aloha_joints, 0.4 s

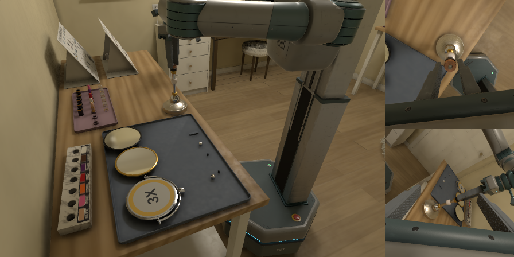R joints 76 86 -84 107 -22 73 -143, 435 -333 307, -10 94 -33, 61 32 72, 128. L joints 93 3 -89 94 -87 91 56, 534 -108 226, 0 0 -100, -56 -83 0, 36. Torso joints 743. Base. Camera 561 920 614, -9 -81 -58, -99 11 0
[1.625, 0.057, -1.559, 1.638, -1.524, 1.580, 0.983, 0.28, 1.324, 1.494, -1.473, 1.865, -0.381, 1.271, -2.487, 1.00, 0.743, 0.000, 0.000, 0.000]

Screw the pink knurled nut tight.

[1.638, 0.055, -1.575, 1.633, -1.507, 1.566, 2.033, 0.28, 1.324, 1.494, -1.473, 1.865, -0.381, 1.271, -2.488, 1.00, 0.743, 0.000, 0.000, 0.000]
